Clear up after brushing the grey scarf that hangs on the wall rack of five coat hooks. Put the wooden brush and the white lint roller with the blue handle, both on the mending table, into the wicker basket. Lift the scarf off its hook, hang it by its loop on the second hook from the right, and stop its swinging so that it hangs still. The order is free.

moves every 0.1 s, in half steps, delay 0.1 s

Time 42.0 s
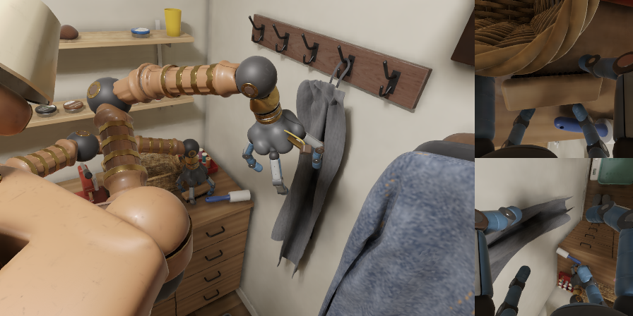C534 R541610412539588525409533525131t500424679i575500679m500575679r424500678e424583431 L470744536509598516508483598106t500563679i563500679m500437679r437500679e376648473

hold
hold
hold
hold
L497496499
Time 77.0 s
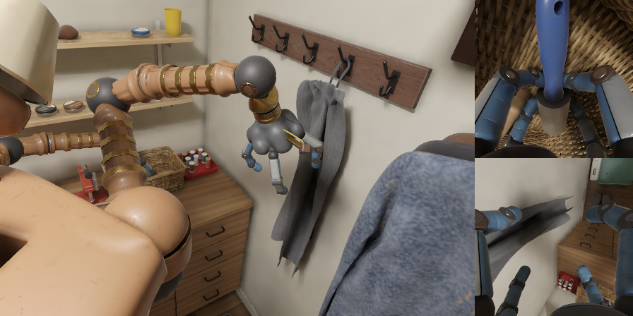C534 R541610412539588525409533525131t500424679i575500679m500575679r424500678e424583431 L394743550508598519406514467053t500526676i525501676m503453677r454504677e312654467

L502486499501500502500t500524502i532499502m498482501r482497501
L503470497503500501500i520499502m499489501r489498501
L507454491503502503500t500508501i508499501m499496500r497499500
L511442484504504505500m499502500r502500500
L515432480506506504500i499500500m500503500r504500500
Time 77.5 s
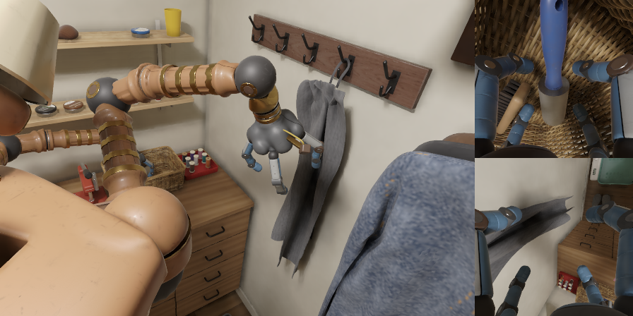C534 R541610412540588525409533525131t500424679i575500679m500575679r424500678e424583431 L395734548506597522406513469097t500553679i554500679m500437678r438500679e310648468

L519428472506508504500t500501500m500504500r505500500
L522422466507510506500m500505500r505500500
L525418461505512507500m500505500r505500500
L527420458504516505500t500507500i507500500m500497500r497500500
L531428452502518506500t500513500i512500500m500490500r490500500
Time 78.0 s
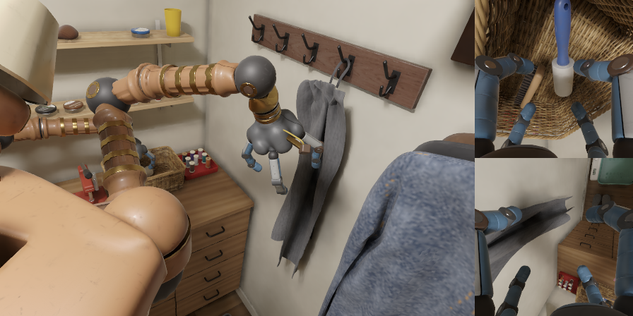C534 R541610412539588525409533525131t500424679i575500679m500575679r424500678e424583431 L400715541504596527403510479092t500554679i554500679m500442679r444500679e307636468

L538434447502520504500t500517500i517500500m500484500r484500500
L546438445500524504500t500517500i518500500m500482500r482500500
L548440444498526505500t500517500i519500500m500482500r481500500
L546442441497524503500t500517500i519500500m500482500r481500500
L541450443499522503500t500518500i518500500m500482500r482500500
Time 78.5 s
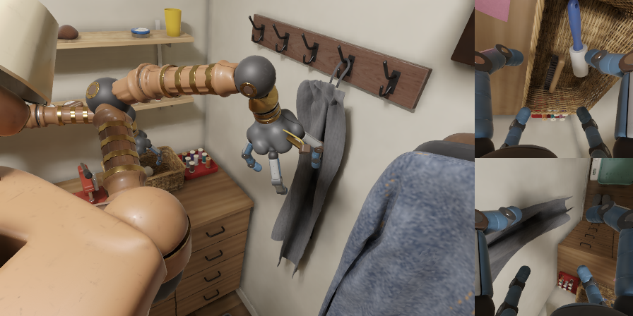C534 R541610412540588525409533525131t500424679i575500679m500575679r424500678e424583431 L411697526506596527400506501141t500579679i579500679m500419679r421500679e309625469

L531460456499516503500t500517500i518500500m500482500r482500500
L520476472498510501500t500515501i518500500m500482500r482500500
L510488487t500515500i517500499m500485499r484500499
L503496497m500491500
Lt500506499i505500500m500497500r496500500
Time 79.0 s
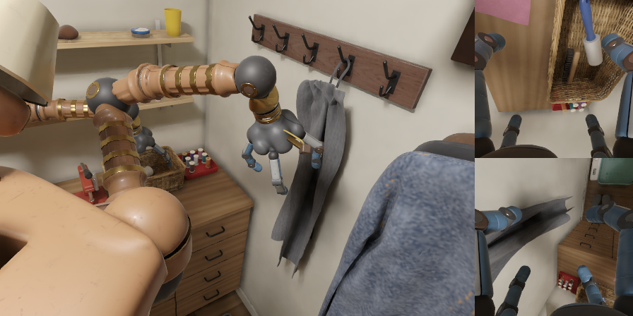C534 R541610412539588525409533525131t500424679i575500679m500575679r424500678e424583431 L417690518508596526401505511195t500606679i607500679m500392679r393500679e311622470

hold
Lt500501500
hold
L506498498
hold
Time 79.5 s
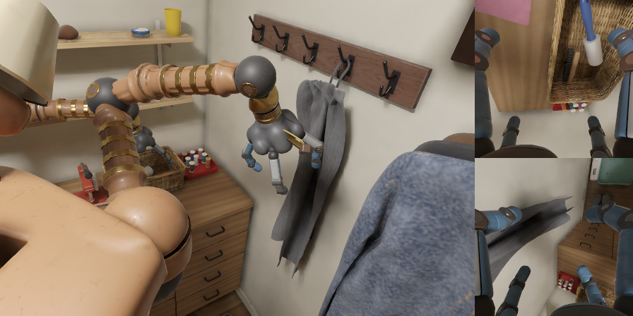C534 R541610412539588525409533525131t500424679i575500679m500575679r424500678e424583431 L417690518508596526401506511196t500610679i610500679m500390679r390500679e311622470

hold
hold
hold
hold
hold
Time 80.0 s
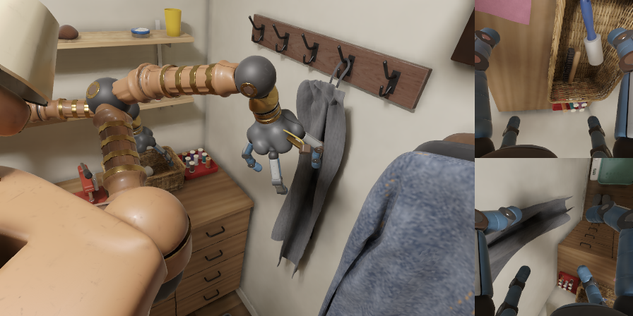C534 R541610412539588525409533525131t500424679i575500679m500575679r424500678e424583431 L417690518508596526401506511196t500610679i610500679m500390679r390500679e311622470

hold
hold
hold
hold
hold
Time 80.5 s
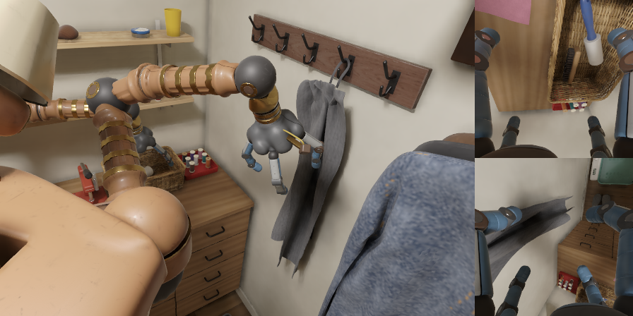C534 R541610412539588525409533525131t500424679i575500679m500575679r424500678e424583431 L417690518508596526401506511196t500610679i610500679m500390679r390500679e311622470

done
